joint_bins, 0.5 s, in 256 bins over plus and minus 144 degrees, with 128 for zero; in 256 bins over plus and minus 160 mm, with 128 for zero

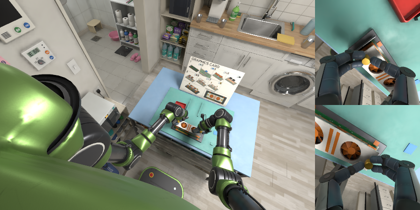R joints -9 16 70 36 -103 67, 518 -88 75, 0 0 -100, 57 -82 0, 11, tips 0 -15 129, 12 13 131, -12 14 130. L joints -14 3 87 22 -57 144, 522 77 74, -1 0 -100, 73 -69 -1, 11, tips 0 14 129, 12 -13 130, -12 -15 131. Torso joints 825. Base. Camera 97 33 956, 47 24 -85, 46 -89 0

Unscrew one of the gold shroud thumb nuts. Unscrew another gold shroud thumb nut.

126 119 140 120 160 177 32 128 127 128 128 129 128 128 128 128 131 138 115 138 96 78 31 128 129 127 128 127 128 128 128 128 128 128 128 128
